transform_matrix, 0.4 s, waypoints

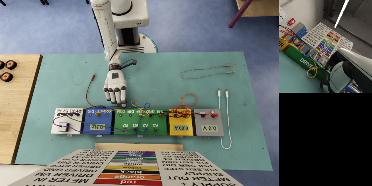R 750 1 40, 79 6 -61, 61 5 79, 2, tips 24 50 155, 26 84 157, 9 62 105, -14 57 94, -30 55 84. Base. Camera 933 100 774, -32 -2 -95, 8 100 -5
matrix: -0.078 0.611 0.788 0.750 0.997 0.049 0.061 0.001 -0.001 0.790 -0.613 0.040; gripper: 0.002; thumb: 0.024 0.050 0.155; index: 0.026 0.084 0.157; middle: 0.009 0.062 0.105; ring: -0.014 0.057 0.094; little: -0.030 0.055 0.084
base: 0.000 0.000 0.000

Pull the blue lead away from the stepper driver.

matrix: -0.078 0.611 0.788 0.753 0.997 0.049 0.061 0.001 -0.001 0.790 -0.613 0.038; index: 0.025 0.084 0.157
